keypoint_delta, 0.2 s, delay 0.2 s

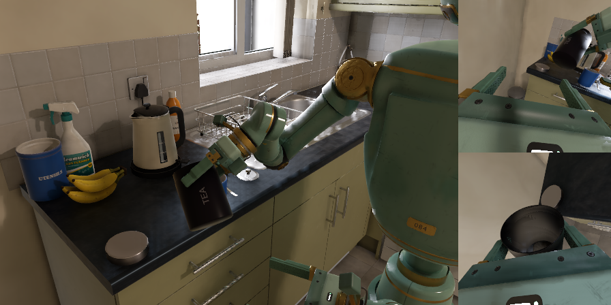R -75 394 678, -75 60 -26, 20 59 78, 95. L 62 470 454, -91 0 42, 42 0 91, 110. Camera 592, 0 43 90, 100 0 0

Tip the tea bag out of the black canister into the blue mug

R499506532465496576521508503 L500500500500500500499500500
